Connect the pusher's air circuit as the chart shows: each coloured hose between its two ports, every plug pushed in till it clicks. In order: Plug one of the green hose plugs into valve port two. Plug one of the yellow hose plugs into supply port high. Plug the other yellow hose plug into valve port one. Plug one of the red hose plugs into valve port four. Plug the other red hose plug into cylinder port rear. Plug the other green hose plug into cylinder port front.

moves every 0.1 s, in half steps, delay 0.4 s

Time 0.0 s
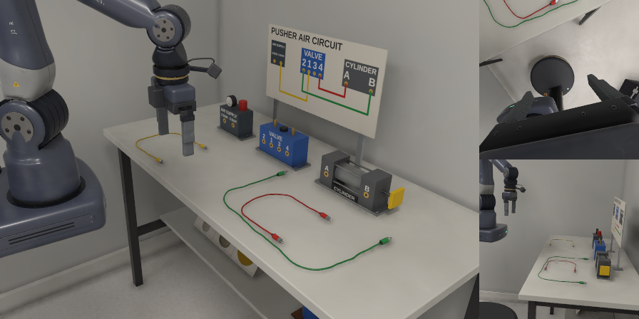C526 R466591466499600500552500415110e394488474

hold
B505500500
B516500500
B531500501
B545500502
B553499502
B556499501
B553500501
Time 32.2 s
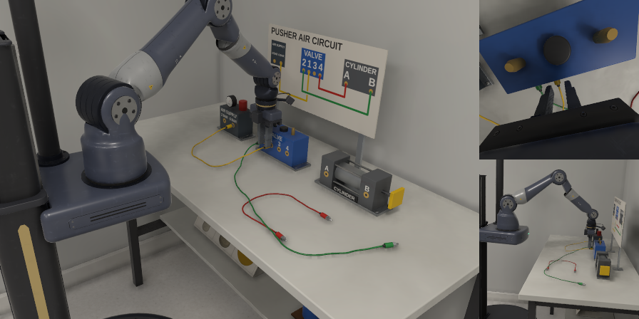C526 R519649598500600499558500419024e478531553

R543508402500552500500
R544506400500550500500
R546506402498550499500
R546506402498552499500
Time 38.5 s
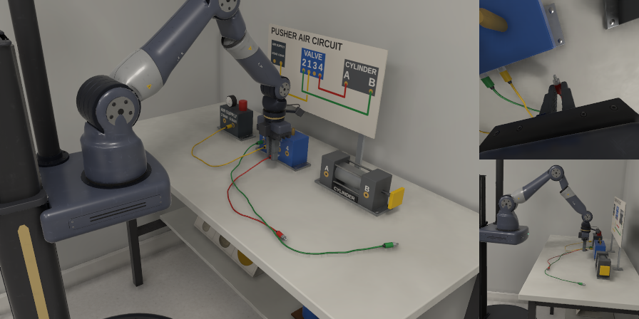C526 R525653577500600499558499419011e483527543

hold
R500498497
hold
hold
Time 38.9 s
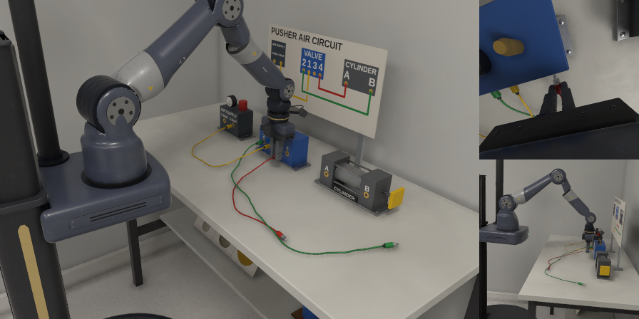C526 R528655581499600500559500419011e485532545

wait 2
R506498502
R512498507
R512500507
R511498506
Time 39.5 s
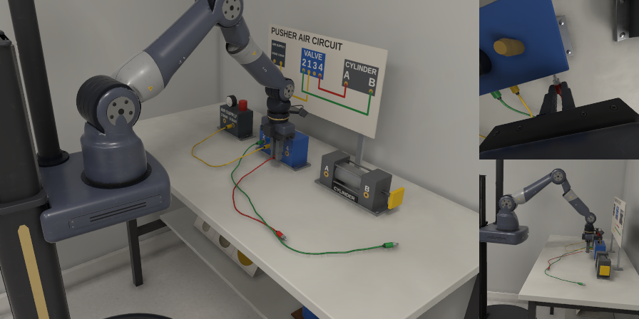C526 R528655581499600500559500419011e485532545

R509498505
R508498506
R509498507
R514498508
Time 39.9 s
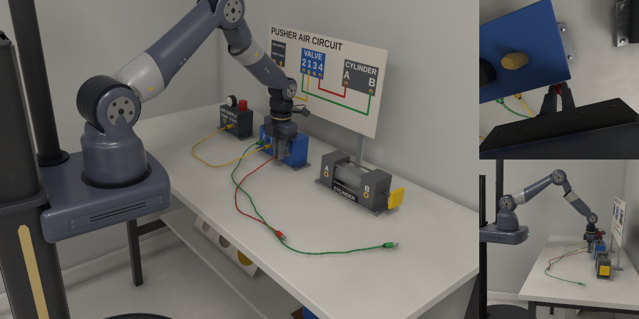C526 R531655583499600500559500419011e486534546

R517500511
R519500512
R517500511
hold
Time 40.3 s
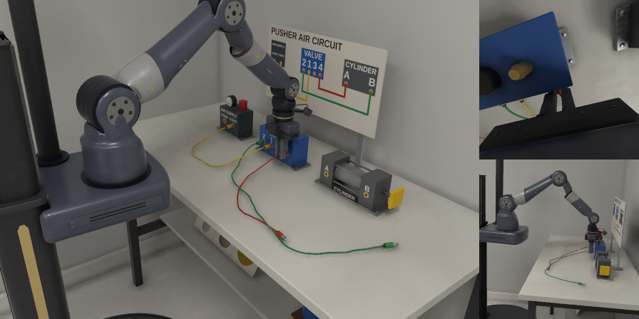C526 R532655584499600499559500419011e487535546

hold
R502500501
R495500496
R494498495
